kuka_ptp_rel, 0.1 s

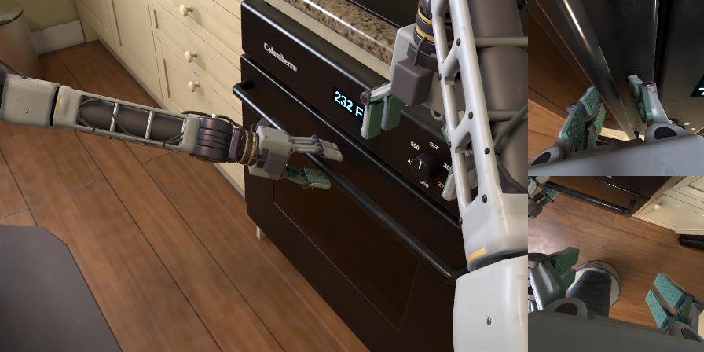R joints 81 21 -59 82 77 -116 56, 611 -68 950, 0 0 -100, 0 -100 0, 112. L joints 42 48 -66 79 15 0 148, 756 243 647, 83 -46 -33, 37 0 93, 51. Torso joints 180. Camera 211 -359 1339, 41 62 -67, 83 -56 0

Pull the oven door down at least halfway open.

L: PTP_REL {A1 0.12, A2 0.01, A3 -0.15, A4 0.05, A5 0.16, A6 -0.09, A7 0.14}
L: GRIP(11.2)
